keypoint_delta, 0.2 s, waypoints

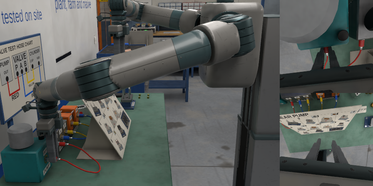R -95 243 1319, 0 100 0, 31 0 95, 40. L -330 538 975, 1 100 0, 6 0 100, 15. Base. Camera 607, 0 29 96, 100 2 0

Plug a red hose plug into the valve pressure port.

R499500501501500497500501497 L496500498496500487497500517
